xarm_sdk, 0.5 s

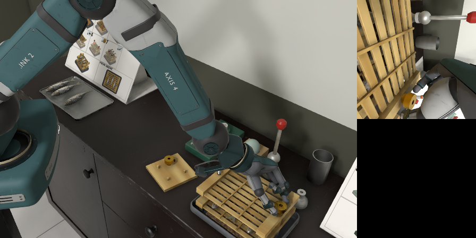R 651 -131 963, 37 -63 -69, 79 60 -13, 23, tips 15 21 125, 15 73 126, 6 43 74. Base. Camera 343 -625 1597, 12 79 -60, 99 -15 1
arm.set_servo_cartesian([651.2, -131.2, 963.0, -169.1, 45.5, 135.4])
arm.set_gripper_position(201)
arm.move_thumb(15.0, 20.8, 124.7)
arm.move_index(15.3, 73.4, 125.7)
arm.move_middle(6.1, 43.4, 73.8)
base.move(0.0, 0.0, 0.0)

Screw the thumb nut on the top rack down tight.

arm.set_servo_cartesian([651.3, -131.4, 963.0, -169.0, 45.4, 135.3])
arm.set_gripper_position(0)
arm.move_thumb(16.2, 35.9, 122.0)
arm.move_index(16.5, 58.0, 122.9)
arm.move_middle(6.1, 43.5, 70.8)
base.move(-0.1, 0.0, 0.0)
